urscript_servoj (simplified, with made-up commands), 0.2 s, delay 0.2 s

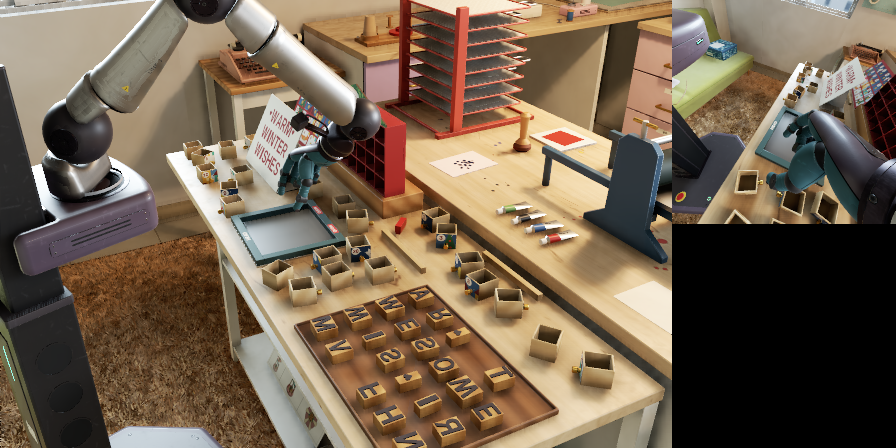R joints 49 48 18 90 15 78 -107, 394 -157 169, -41 11 -91, 25 97 0, 42, tips 15 8 124, 15 86 125, 6 44 75, -10 40 66, -22 39 59. Torso joints 755. Base. Camera -339 -1151 788, 57 66 -49, 75 -66 -3
servoj([0.8475, 0.8341, 0.3120, 1.5646, 0.2697, 1.3626, -1.8677])
rq_move(144)
set_thumb([0.015, 0.008, 0.124])
set_index([0.015, 0.086, 0.125])
set_middle([0.006, 0.044, 0.075])
set_ring([-0.010, 0.040, 0.066])
set_little([-0.022, 0.039, 0.059])
set_torso([0.755])
set_base([0.000, 0.000, 0.0000])

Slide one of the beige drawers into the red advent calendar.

servoj([0.7904, 0.9638, 0.2847, 1.4943, 0.0917, 1.4462, -1.9697])
set_index([0.015, 0.085, 0.125])
set_ring([-0.010, 0.041, 0.067])
set_little([-0.021, 0.039, 0.059])
